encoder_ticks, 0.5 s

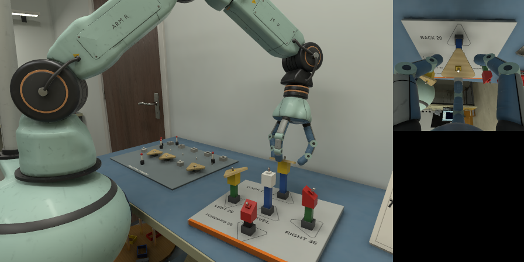R joints 29 42 84 -10 67 88, 426 -289 126, -33 -3 -94, -35 -92 15, 62, tips 0 -39 147, 34 20 147, -34 19 147. Torso joints 322. Base. Camera -153 -591 348, 66 72 -23, 73 -68 -4
2376,2529,3002,1938,2806,3053,62,0,-39,147,34,20,147,-34,19,147,322,0,0,2048

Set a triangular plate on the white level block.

2345,2487,3026,1951,2825,3033,62,0,-39,147,34,20,147,-35,19,147,322,0,0,2048
